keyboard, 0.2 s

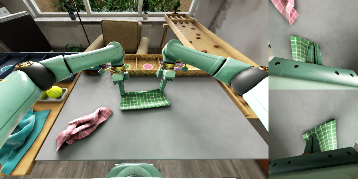R 160 408 325, -9 91 -40, 5 -40 -91, 2. L -66 408 303, 9 91 -41, 3 41 91, 2. Base. Head 0 52. Camera 1205, 0 78 62, 100 0 0

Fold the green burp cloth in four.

R> r1 s1 z15 L> d1 r1 s1 z9
